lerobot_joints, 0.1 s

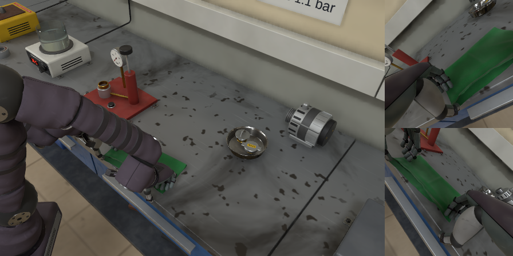R joints 54 -10 -20 133 57 24 -104, 200 -522 21, 0 1 -100, 91 -41 0, 39, tips 15 15 140, 21 69 141, 4 69 141, -13 70 136, -28 72 121. L joints -63 53 -5 110 -101 17 112, 383 -352 20, 2 -2 -100, -74 67 -3, 40, tips 15 -14 140, 21 -69 141, 4 -69 141, -13 -70 136, -27 -73 121. Torso joints 531. Camera -406 -609 856, 73 -4 -68, -5 -100 0
{"right_j1.pos": 53.7, "right_j2.pos": -10.0, "right_j3.pos": -19.9, "right_j4.pos": 133.4, "right_j5.pos": 57.5, "right_j6.pos": 23.9, "right_j7.pos": -104.1, "right_grip.pos": 34, "right_thumb_x.pos": 15.1, "right_thumb_y.pos": 14.9, "right_thumb_z.pos": 139.6, "right_index_x.pos": 21.4, "right_index_y.pos": 69.2, "right_index_z.pos": 140.6, "right_middle_x.pos": 4.0, "right_middle_y.pos": 69.3, "right_middle_z.pos": 140.6, "right_ring_x.pos": -12.6, "right_ring_y.pos": 69.9, "right_ring_z.pos": 135.9, "right_little_x.pos": -27.6, "right_little_y.pos": 72.3, "right_little_z.pos": 120.9, "left_j1.pos": -62.9, "left_j2.pos": 52.5, "left_j3.pos": -4.5, "left_j4.pos": 110.0, "left_j5.pos": -100.5, "left_j6.pos": 16.7, "left_j7.pos": 111.8, "left_grip.pos": 35, "left_thumb_x.pos": 14.9, "left_thumb_y.pos": -14.3, "left_thumb_z.pos": 139.6, "left_index_x.pos": 21.0, "left_index_y.pos": -69.4, "left_index_z.pos": 140.7, "left_middle_x.pos": 3.8, "left_middle_y.pos": -69.4, "left_middle_z.pos": 140.6, "left_ring_x.pos": -12.6, "left_ring_y.pos": -69.9, "left_ring_z.pos": 135.9, "left_little_x.pos": -27.5, "left_little_y.pos": -72.5, "left_little_z.pos": 120.9, "t1.pos": 530.8}

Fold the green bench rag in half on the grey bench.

{"right_j1.pos": 54.7, "right_j2.pos": -11.9, "right_j3.pos": -17.5, "right_j4.pos": 133.6, "right_j5.pos": 53.5, "right_j6.pos": 23.8, "right_j7.pos": -99.2, "right_grip.pos": 35, "right_thumb_x.pos": 15.2, "right_thumb_y.pos": 14.7, "right_thumb_z.pos": 139.6, "right_index_x.pos": 21.3, "right_index_y.pos": 69.3, "right_index_z.pos": 140.6, "right_middle_x.pos": 4.0, "right_middle_y.pos": 69.3, "right_middle_z.pos": 140.6, "right_ring_x.pos": -12.6, "right_ring_y.pos": 70.0, "right_ring_z.pos": 135.8, "right_little_x.pos": -27.6, "right_little_y.pos": 72.4, "right_little_z.pos": 120.9, "left_j1.pos": -63.6, "left_j2.pos": 51.8, "left_j3.pos": -4.6, "left_j4.pos": 110.0, "left_j5.pos": -97.6, "left_j6.pos": 16.7, "left_j7.pos": 109.2, "left_grip.pos": 35, "left_thumb_x.pos": 14.9, "left_thumb_y.pos": -14.7, "left_thumb_z.pos": 139.6, "left_index_x.pos": 21.0, "left_index_y.pos": -68.6, "left_index_z.pos": 140.7, "left_middle_x.pos": 3.9, "left_middle_y.pos": -69.4, "left_middle_z.pos": 140.6, "left_ring_x.pos": -12.6, "left_ring_y.pos": -69.8, "left_ring_z.pos": 135.8, "left_little_x.pos": -27.4, "left_little_y.pos": -71.9, "left_little_z.pos": 121.0, "t1.pos": 531.0}
